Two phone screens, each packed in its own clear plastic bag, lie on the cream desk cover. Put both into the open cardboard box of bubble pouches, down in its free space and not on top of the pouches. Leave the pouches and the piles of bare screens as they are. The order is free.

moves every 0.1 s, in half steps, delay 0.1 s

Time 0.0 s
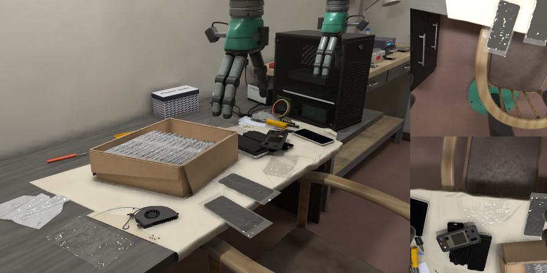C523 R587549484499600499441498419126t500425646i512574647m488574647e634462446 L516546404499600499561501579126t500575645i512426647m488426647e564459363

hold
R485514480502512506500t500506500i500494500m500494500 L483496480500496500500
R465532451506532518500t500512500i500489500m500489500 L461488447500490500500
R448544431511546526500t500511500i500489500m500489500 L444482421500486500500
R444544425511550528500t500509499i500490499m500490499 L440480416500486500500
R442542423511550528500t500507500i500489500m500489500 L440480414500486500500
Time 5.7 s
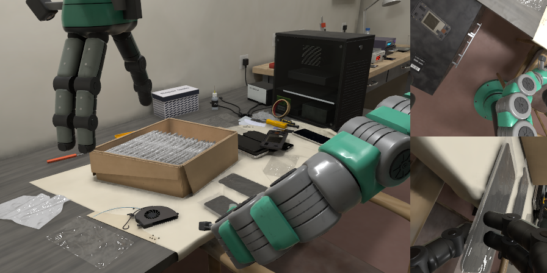C523 R515629418506551586502414551006t500490644i512513646m488512646e564556365 L472531341500600499529501596126t500575645i512426647m488426647e536462330

Rt500523487
hold
hold
hold
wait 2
R500482498492500504500
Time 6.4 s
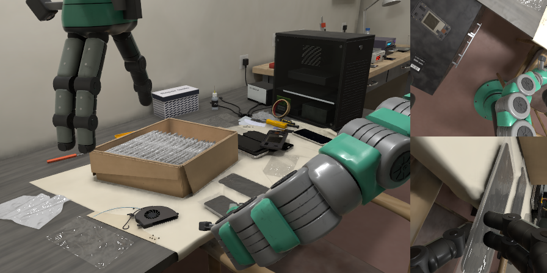C523 R515629418506550586503413550005t500491644i512513646m488512646e564557365 L472531341500600499529501596126t500575645i512426647m488426647e536462330

R502456498490500508500
R502426498486502514500
R500402498484502518500
R502390500485502522500
R504382498485504524500t500519489i500478489m500480490
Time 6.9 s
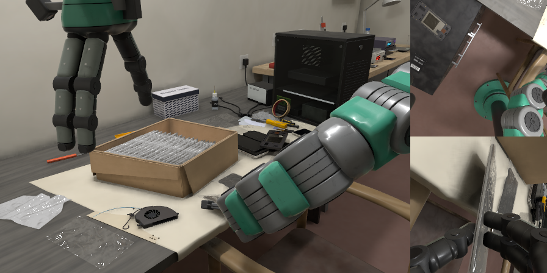C523 R516616418502556582511418556001t500493643i512512646m488510645e568540366 L472531341500600499529501596126t500575645i512426647m488426647e536462330

R506382500485504522500t500517491
R504382504485504524500
R501388520483504524500t500515492m500478489
R495392538483504526500
R486412566483504526500
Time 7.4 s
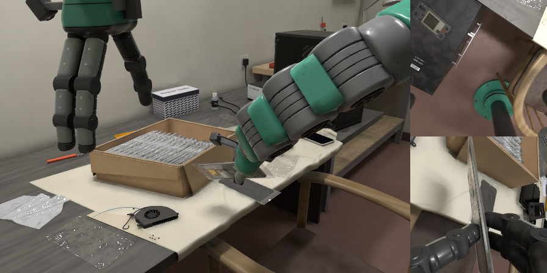C523 R516587419490566574529431566000t500495641i512511646m488511646e581509369 L472531341500600499529501596126t500575645i512426647m488426647e536462330

R482440588487504522500
R477466605489502520500
R473486611490502518500
R471496613490500516500
R471500613490500516500t500515493i500477488
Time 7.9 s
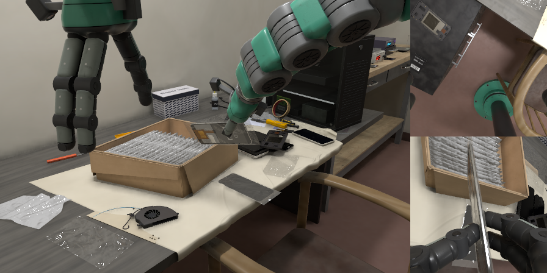C523 R511572441478572566543447573000t500495642i512511646m488511646e585495388 L472531341500600499529501596126t500575645i512426647m488426647e536462330

R469504611492500516500
R469506611492502514500
R469506613492500514500
R471506615492500516500
R471506615492500516500
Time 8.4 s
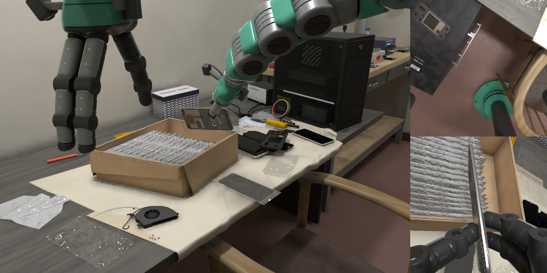C523 R503573470470574560550459576000t500494642i512511646m488510646e583497413 L472531341500600499529501596126t500575645i512426647m488426647e536462330

R471508611492500516500
R471508611492500516500
R471506609494500516500
R469502609494500516500
R473508601494500514500e488558566
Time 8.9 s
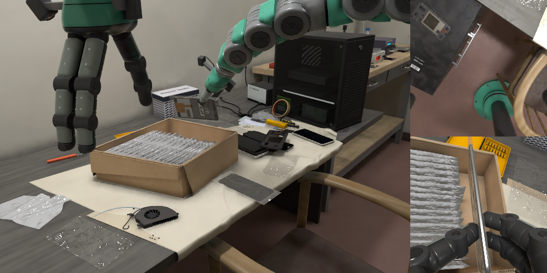C523 R496574498462574555556471578000t500494642i512510646m488510646e581505436 L472531341500600499529501596126t500575645i512426647m488426647e536462330

R484502566496500512500
R493502524
hold
R498502498
R500508500 L500500500
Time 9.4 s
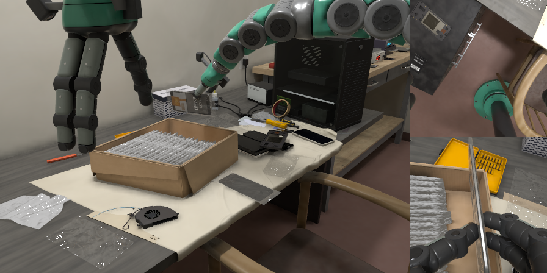C523 R492574512456573552558478579000t500493643i512510646m488510646e579513446 L472531341500600499530501596126t500575645i512426647m488426647e536462330

R496540504500502496500
R492574506496502492500
R492596506494502490500
R494592504496500492500
R498584500496500494500
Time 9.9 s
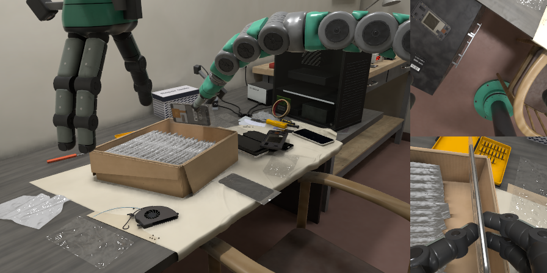C523 R491587513460576551557477579000t500493643i512510646m488510646e575522447 L472531341500600499529501596126t500575645i512426647m488426647e536462330

R500568500496500494500
R500552500t500515493i500478488m500479488
R498538500500500498500
R498518500
R498506500500500500500
